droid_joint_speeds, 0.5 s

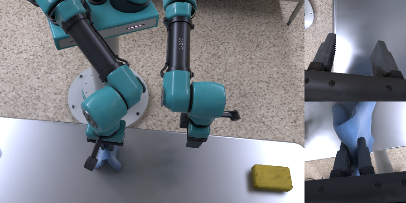R joints -12 49 70 -21 67 49, 752 -180 997, 0 0 -100, -46 -89 0, 12. L joints -19 63 46 -19 78 -91, 806 61 993, 0 0 -100, 91 -42 0, 59. Camera 1102 -241 1795, -46 24 -85, 37 93 7

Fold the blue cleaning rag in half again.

[-0.01, -0.01, -0.04, 0.01, 0.05, -0.01, 0.91, 0.00, 0.00, 0.00, 0.00, 0.00, 0.00, 0.38]
